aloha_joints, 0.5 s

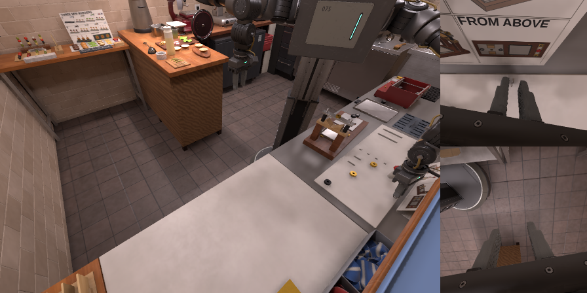R joints 112 53 -112 124 -79 9 96, 432 -350 1182, 0 0 -100, 89 -45 0, 42. L joints 73 37 -111 70 -52 -16 -12, 582 406 902, 18 16 -97, 69 -72 1, 16. Torso joints 935. Base. Camera 1214 -165 1580, -66 -24 -71, -34 94 0
[1.269, 0.647, -1.944, 1.216, -0.914, -0.281, -0.210, 0.14, 1.961, 0.933, -1.953, 2.170, -1.387, 0.153, 1.670, 0.38, 0.935, 0.000, 0.000, 0.000]

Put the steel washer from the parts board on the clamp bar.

[1.242, 0.625, -1.952, 1.170, -0.890, -0.273, -0.236, 0.14, 1.961, 0.933, -1.952, 2.171, -1.387, 0.153, 1.671, 0.38, 0.935, 0.000, 0.000, 0.000]
